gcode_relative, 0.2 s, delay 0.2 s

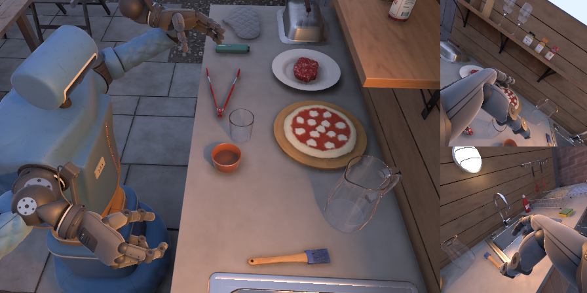R 446 -383 247, 77 38 -52, 49 -87 9, 44, tips 17 3 123, 27 82 117, 6 44 75, -13 40 66. L 497 138 339, 60 -73 -34, -77 -64 0, 96, tips 17 13 122, 29 -106 124, 6 -107 125, -18 -107 121. Camera 586 -653 840, -3 64 -77, 100 5 0

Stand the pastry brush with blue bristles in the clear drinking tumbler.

T1 G91 G1 X13.9 Y1.6 Z-5.3 A6.5 B2.1 C-4.8 S25.8
T1 M100 (thumb) 0.1 2.9 8.2
T1 M100 (index) -1.1 -8.7 -2.0
T1 M100 (middle) 0.0 0.0 -1.9
T1 M100 (ring) -0.1 1.0 -1.9
T2 G91 G1 X0.3 Y-0.2 Z-0.1
